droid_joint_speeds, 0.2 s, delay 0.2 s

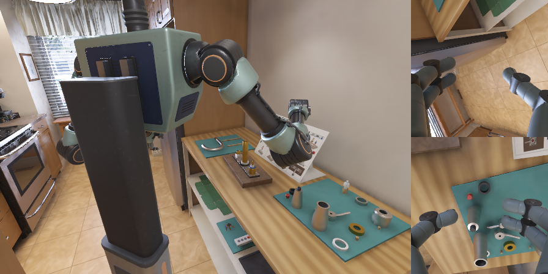R joints 12 35 93 35 -104 57, 469 -432 1055, 0 -1 -100, 57 -82 0, 51, tips 0 -34 132, 12 34 133, -12 34 133. L joints -22 19 120 1 -54 21, 458 327 1030, 69 13 -72, -71 -8 -70, 60, tips 0 39 145, 12 -38 147, -12 -38 146. Torso joints 937. Base. Camera -434 -426 1498, 84 40 -37, 42 -91 -5

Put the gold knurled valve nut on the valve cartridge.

[-0.43, 0.56, -0.09, 0.54, 0.50, 0.08, 0.60, 0.000, 0.000, 0.000, 0.000, 0.000, 0.000, 0.000, 0.000, 0.000, 0.01, 0.00, -0.01, 0.00, 0.00, 0.00, 0.52, 0.000, 0.000, 0.000, 0.000, 0.000, 0.000, 0.000, 0.000, 0.000, 0.000, 0.000, 0.000, 0.00]
